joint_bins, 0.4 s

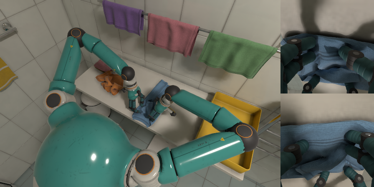R joints 119 71 -87 127 105 -61 -102, 388 -77 883, -7 31 -95, -100 -2 6, 51, tips 0 -35 146, 12 34 147, -12 33 147. L joints 137 59 -105 127 -71 46 88, 370 18 882, -7 -32 -94, 100 3 -9, 31, tips 0 25 145, 12 -24 147, -12 -24 147. Torso joints 384. Base. Camera -22 -296 1667, 48 37 -79, 59 -81 -2

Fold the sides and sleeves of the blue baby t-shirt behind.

126 134 129 130 129 127 124 106 128 128 128 128 128 128 128 128 128 128 128 128 128 127 128 128 66 128 128 128 128 128 128 128 128 128 128 128 128 128
